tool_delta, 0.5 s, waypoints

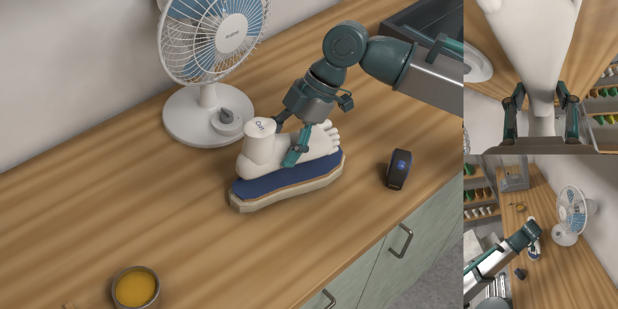R 92 698 647, -43 87 -24, 48 -1 -88, 56. Base. Camera 811, 0 74 67, 100 -1 0

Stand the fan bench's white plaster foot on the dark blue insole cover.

R515500523500500500486 B500500500
